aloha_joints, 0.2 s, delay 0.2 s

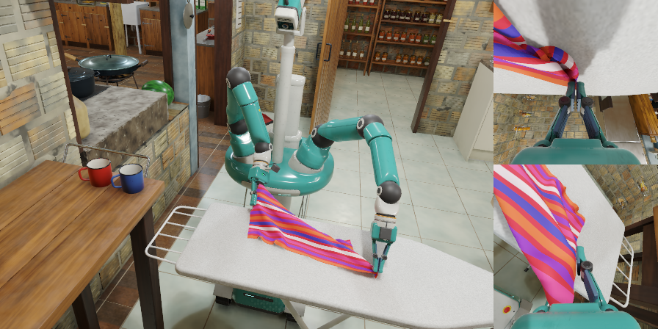R joints -34 38 137 -134 53 -73, 493 -12 931, 82 7 -57, 46 -67 58, 2. L joints 21 45 67 -10 31 -20, 691 425 920, 54 1 -84, 0 100 1, 2. Torso joints 529. Camera 1598 198 1737, -85 -19 -50, -24 97 5
[0.359, 0.778, 1.171, -0.167, 0.536, -0.350, 0.02, -0.599, 0.672, 2.395, -2.345, 0.921, -1.276, 0.02, 0.529]

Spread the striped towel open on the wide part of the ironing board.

[0.359, 0.778, 1.170, -0.166, 0.537, -0.352, 0.00, -0.600, 0.671, 2.395, -2.342, 0.920, -1.278, 0.43, 0.529]
